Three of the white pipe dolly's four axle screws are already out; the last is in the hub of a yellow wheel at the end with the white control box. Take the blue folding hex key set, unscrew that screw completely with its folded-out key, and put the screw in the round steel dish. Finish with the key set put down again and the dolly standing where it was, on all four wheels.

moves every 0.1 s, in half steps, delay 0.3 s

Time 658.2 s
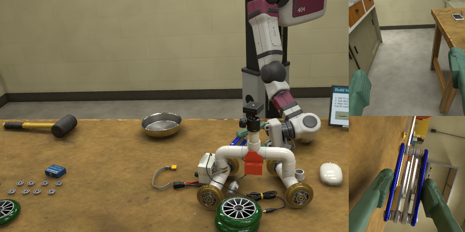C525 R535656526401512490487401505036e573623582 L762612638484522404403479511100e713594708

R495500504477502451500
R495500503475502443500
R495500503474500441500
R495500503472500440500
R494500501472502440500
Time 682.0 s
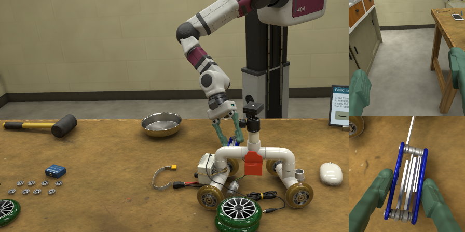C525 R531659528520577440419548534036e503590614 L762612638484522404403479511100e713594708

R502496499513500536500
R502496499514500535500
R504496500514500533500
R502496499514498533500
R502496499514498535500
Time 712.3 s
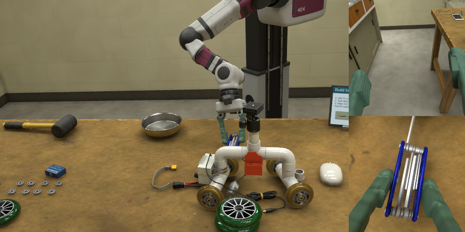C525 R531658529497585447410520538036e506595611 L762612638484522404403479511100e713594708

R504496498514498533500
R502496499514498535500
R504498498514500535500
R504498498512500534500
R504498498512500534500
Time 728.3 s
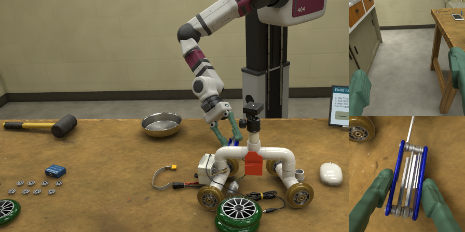C525 R531659529534564431432567529036e503592619 L762612638484522404403479511100e713594708

R500498500507500514500
R500496500510500522500
R502496499512500530500
R502496499513500532500
R502494499513500532500
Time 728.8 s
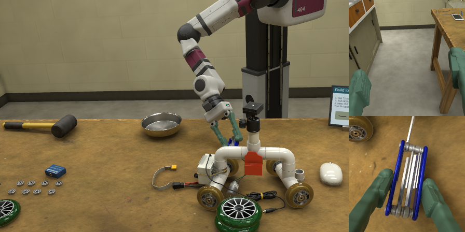C525 R531659529532566432429564530036e503591619 L762612638484522404403479511100e713594708

R502494499513500532500
R502494499513498532500
R502496499513498532500
R502496499513500532500
R502496499513500532500
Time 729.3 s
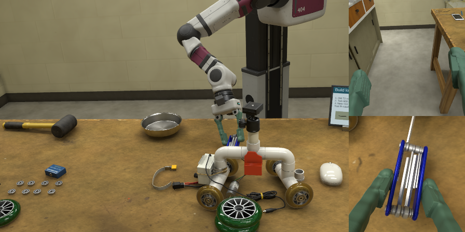C525 R531658529508581442414535537036e503591614 L762612638484522404403479511100e713594708

R502496499513500532500
R502496499514498533500
R504496498514498533500
R504496498513500532500
R504496498513500532500
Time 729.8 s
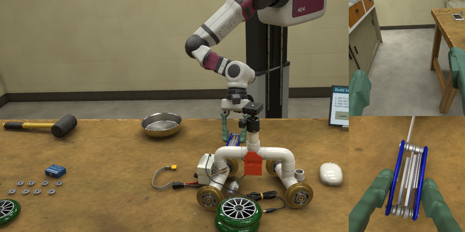C525 R531657529482586452408503539036e511602608 L762612638484522404403479511100e713594708

R502498499514500533500
R504498500512500530500
R504498503
R503500507500500500500
R500500509494500487500
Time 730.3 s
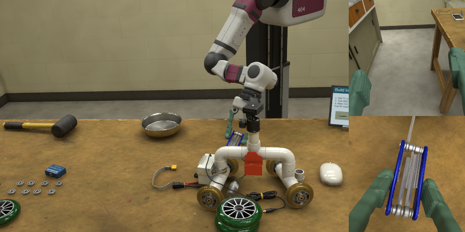C525 R532656529456582463412470537036e528617603 L762612638484522404403479511100e713594708

R497502508488500475500
R496502506482498462500
R495504504478498449500
R497506504476500440500
R498504505475500439500
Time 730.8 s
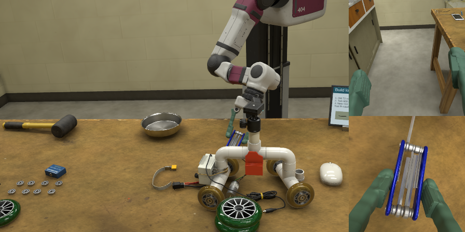C525 R533656530459583462411473538036e526617604 L762612638484522404403479511100e713594708

R500504504476500440500
R499504503478500444500
R498502501480500454500
R497502499484500466500
R497502499489500476500
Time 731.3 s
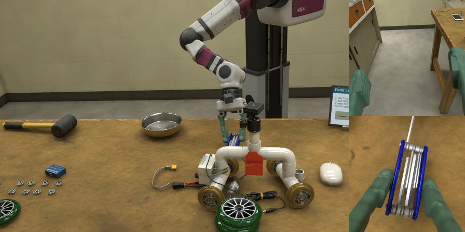C525 R532658531503583444412528537036e504593614 L762612638484521404403479511100e713594708

R497502499493500486500
R497500499496500491500
R499500498497500493500
hold
R500500500499500498500
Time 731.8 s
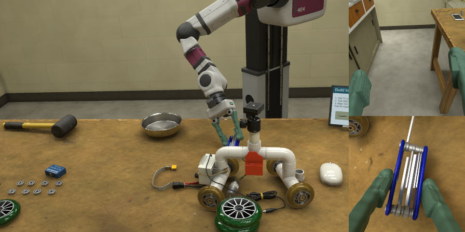C525 R531659531526571435425557532036e503591619 L762612638484522404403479511100e713594708

hold
hold
R502498499499500498500
R504498498498500496500
R501500497
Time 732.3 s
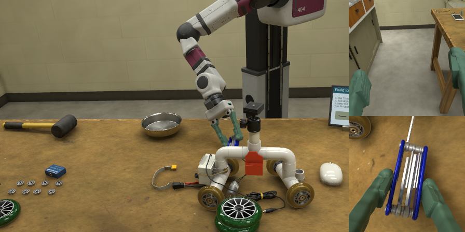C525 R531659531529569434427561531036e503591619 L762612638484522404403479511100e713594708

hold
hold
hold
R500498500499500498500
R500498500498500496500
R498500501497500495500
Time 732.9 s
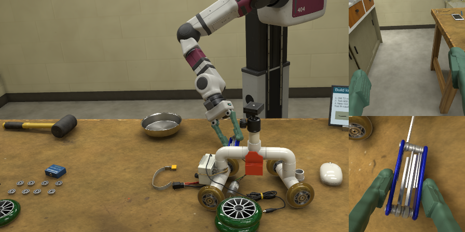C525 R531659530530568433428562531036e503591619 L762612638484522404403479511100e713594708

hold
R499500498498500496500
R501500497498500496500
R501500497498500496500
R498500496498500496500
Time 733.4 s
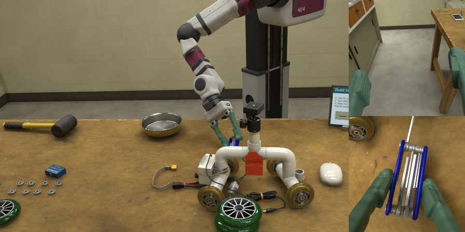C525 R531659530532566432430564530036e503591620 L762612638484522404403479511100e713594708

hold
hold
hold
hold
R502500499500500504500
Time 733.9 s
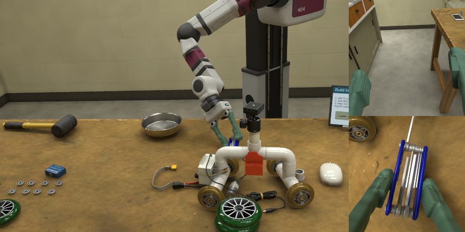C525 R531659530534565432432567529036e503591619 L762612638484522404403479511100e713594708

R503500501503500512500
R503498505510500522500
R503494505513500527500
R502496504
R501500502500500500500
R500500500497500493500
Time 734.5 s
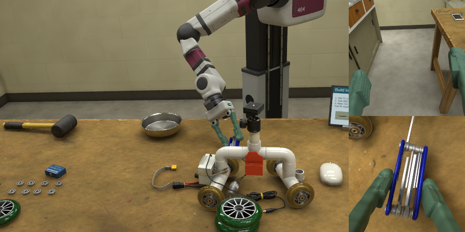C525 R531659530528570434426559531036e503591619 L762612638484522404403479511100e713594708

R497500499496500491500
R497502499495500489500
R499502498496500491500
hold
hold
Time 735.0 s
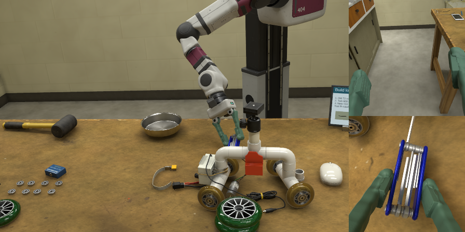C525 R531659531526572435424557532036e503590619 L762612638484522404403479511100e713594708

hold
R500498500498500496500
R500498500497500495500
R500498500
hold
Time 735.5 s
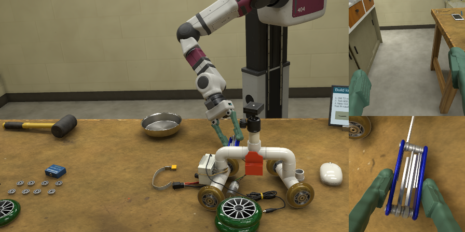C525 R531659530529569434427561531036e503591619 L762612638484522404403479511100e713594708

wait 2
R500500500499500498500
R497502499498500496500
R497500499498500496500
R499500498498500496500
R499500498498500496500
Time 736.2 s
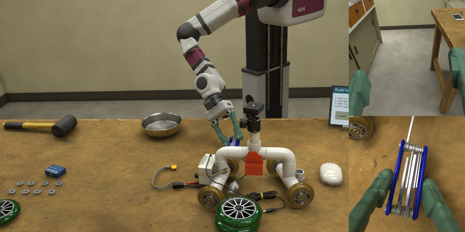C525 R531659530531568433428563531036e503591619 L762612638484522404403479511100e713594708

R499500498498500496500
R499500498498500496500
R499500498498500496500
hold
hold
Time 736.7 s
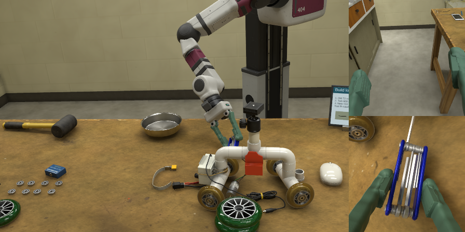C525 R531659530533565432431566529036e503591619 L762612638484522404403479511100e713594708

hold
R500500500503500505500
R500498500507500514500
R502496499511500524500
R502496499512498530500
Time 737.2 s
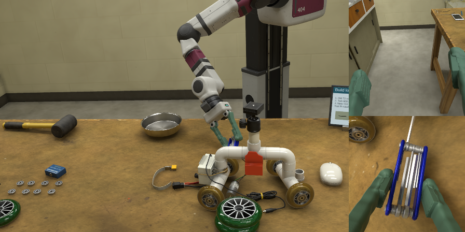C525 R531659529534564432432567529036e503592619 L762612638484522404403479511100e713594708

R501496497513498532500
R501494497513498532500
R502494499513500532500
R502494499513500532500
R504496498513498532500
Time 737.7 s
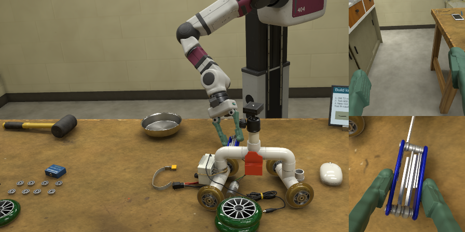C525 R531659529518576438419547534036e503590616 L762612638484522404403479511100e713594708

R504496498513498532500
R504496498513498532500
R502496499514500533500
R504496498514500533500
R504496498514498533500
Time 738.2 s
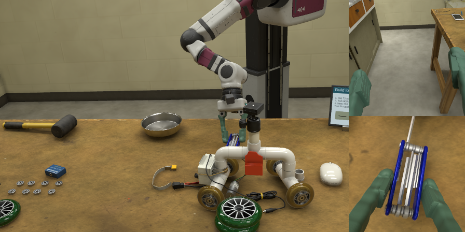C525 R531657529495585448409519538036e507596610 L762612638484522404403479511100e713594708

R504496498513498532500
R504498498511500532500
R504498498512500534500
R504498498514500533500
R504498498513500532500
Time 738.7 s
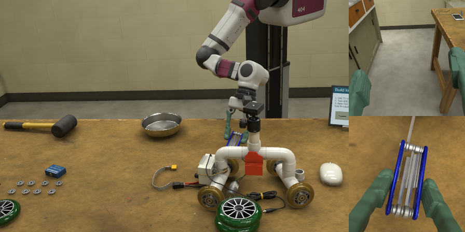C525 R532656529466585460409482538036e520612604 L762612638484522404403479511100e713594708

R504498498513498532500
R504498498514498533500
R505498497514500533500
R505498497513500532500
R504500498513500532500
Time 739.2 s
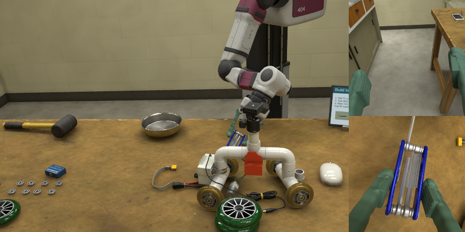C525 R533656528441575470420451534036e539623599 L762612638484522404403479511100e713594708

R504500498514500533500
R504500500513498532500
R504500500512498530500
R504500500512500530500
R504500500511500528500
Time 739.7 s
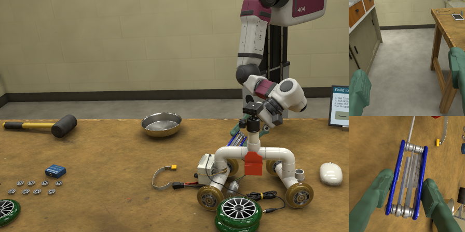C525 R534656528420556479440424526036e555627595 L762612638484522404403479511100e713594708

R505500502509498524500
R504500503510500522500
R504500503509500520500
R504500503506500517500
R502500504504500514500
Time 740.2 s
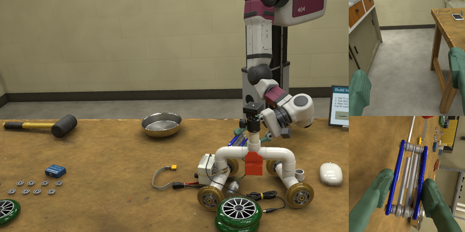C525 R535656528408534483463408516036e564627592 L762612638484522404403479511100e713594708

R502500504504500509500
R503500505503500505500
R503500507
R502500508498500501500
R502498510496500500500
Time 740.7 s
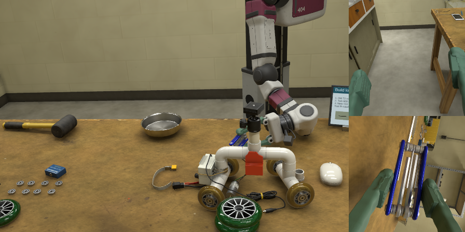C525 R536656529403521485477403510036e568627590 L762612638484522404403479511100e713594708

R503496512495500498500
R504492514492500497500
R504490514489500496500
R503488512486500493500
R503488512484500494500
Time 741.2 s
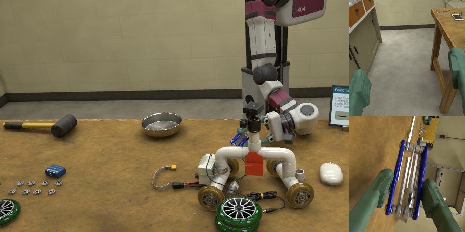C525 R537656531403521484477403512036e568628592 L762612638484522404403479511100e713594708

R502488510486498493500
R502490508489498492500
R501492506492500493500
R501496502494500496500
R500498500
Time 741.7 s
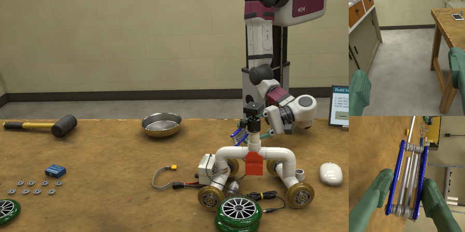C525 R538653534405524481471407524036e565629598 L762612638484522404403479511100e713594708

hold
hold
R500498500
R500490500e500492500 L500492500e500492500
R500478500e500478500 L500478500e500478500
R500466500e500464500 L500464500e500464500
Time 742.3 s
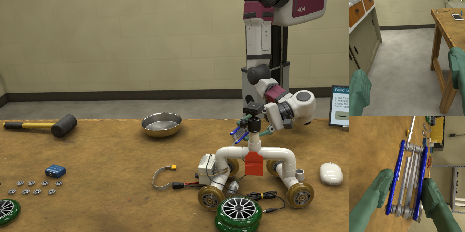C525 R538652535406527479468409528036e564630600 L762612638484522404403479511100e713594708

R500454500e500458500 L498454501e501456502
R500444500e497458499 L498446501e501450506
R501450502e498460501 L501450502e500454504
R499460503e500460500 L501458502e500460500
R500462500e500460500 L500462500e499462498
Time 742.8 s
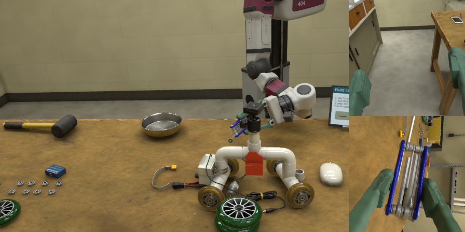C525 R538646535406527479468409528036e564623600 L762606638484522404403479511100e713587709

R500462500e500460500 L500464500e499462498
R500460500e500460500 L500462500e500462500
R500460500e500460500 L500462500e500462500
R500460500e500460500 L500460500e500460500
R500462500e500460500 L500462500e500462500
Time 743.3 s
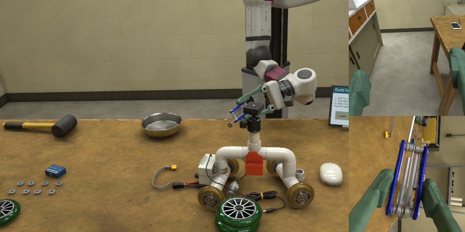C525 R538632535406527479468409528036e564612600 L762592638484522404403479511100e713575709

R500470500e503460501 L501472502e498466496
R500486500e503474501 L498486501e497480495
L500496500
hold
hold
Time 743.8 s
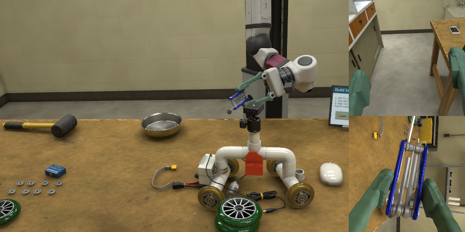C525 R538622535406527479468409528036e564601600 L762582638485522404403479511100e713565709

L500498500
hold
R497498504498500496500
R496498506497500493500
R494498512492502488500
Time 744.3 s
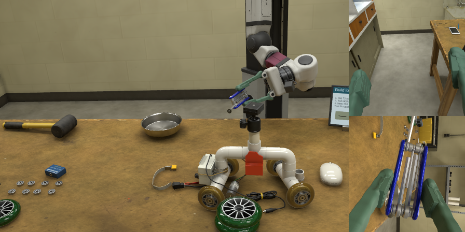C525 R538622535406527479468409528036e564600600 L762582638484522404403479511100e713564708

R492500515491504485500
R491502518489504481500
R488504521486504476500
R487504524485504472500
R486506527483506473500
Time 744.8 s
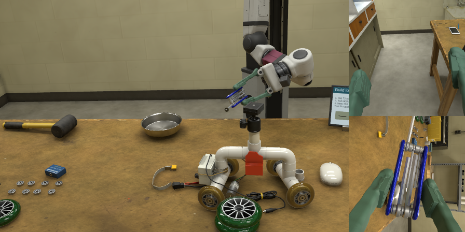C525 R536622538409536479459415533036e561600603 L762582638484522404403479511100e713564708

R484508527482508471500
R482508528482506471500
R483510530480506472500
R481512531479508474500
R481512531479508474500
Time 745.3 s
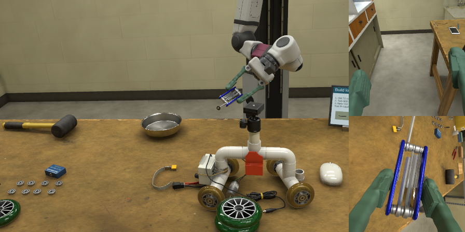C525 R532624544421556476440436548036e552600611 L762582638484522404403479511100e713564708

R480514534478508473500
R479514534479510474500
R476516538477510475500
R475520541476512478500
R471522542477514480500
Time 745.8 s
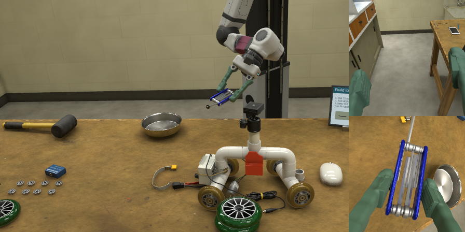C525 R527628553435569468431464563036e540596624 L762582638484522404403479511100e713564708

R467526547478518482500
R460528550479522483500
R454532553483528488500
R450536554490532494500
R445538552498534496500
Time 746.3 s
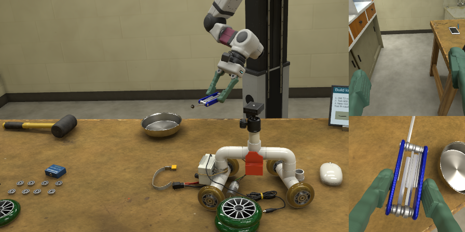C525 R519634565444574461437493577036e530587641 L762582638484522404403479511100e713564708

R443536549502534499500
R444534542502534499500
R445532537501532497500
R451528532501528497500
R461522525501522497500
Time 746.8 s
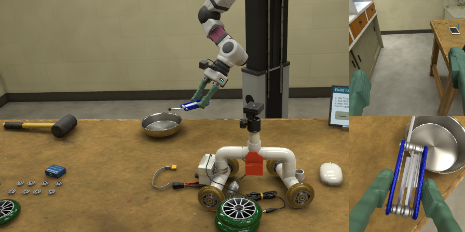C525 R504644579438574475463500593036e525581647 L762582638484522404403479511100e713564708

R471516518501516497500
R479510512500512500500
R490504507500506500500
R496500502
hold
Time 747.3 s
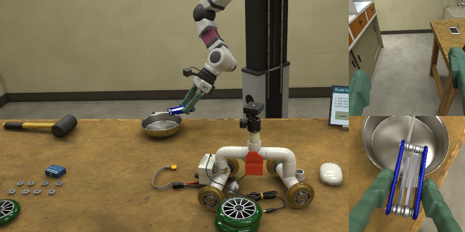C525 R492651586436576490484500599036e520579643 L762582638484522404403479511100e713564708

hold
R504502498502500495500
R505504496502500486500
R504504494503500479500
R503502492504500476500
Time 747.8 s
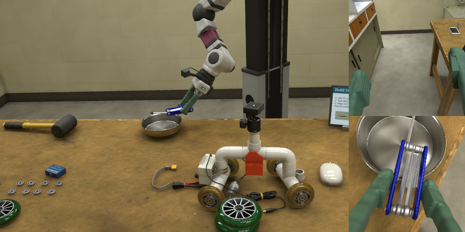C525 R491652586436577491486500599036e519578643 L762582638484522404403479511100e713564708

R502502495503500474500
R499500498503500474500
R497500499503500474500
R496498500503500474500
R493494499503500474500
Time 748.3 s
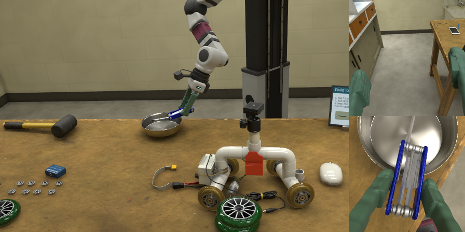C525 R492653585454588494486500599036e512571639 L762582638484522404403479511100e713564708

R491490500503500474500
R491486500503500474500
R490484498503500474500
R488480499505500473500
R488478499506500475500
